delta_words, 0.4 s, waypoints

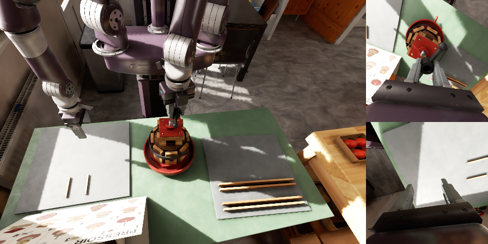R -353 630 421, 0 100 0, 10 0 -100, 70. L 14 455 385, 1 100 0, 92 -1 40, 31. Base. Camera 760, 7 80 60, 100 -9 0

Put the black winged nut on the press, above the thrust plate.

R right 0 L left 15 down 16 tipleft 1 close 31 B500500500
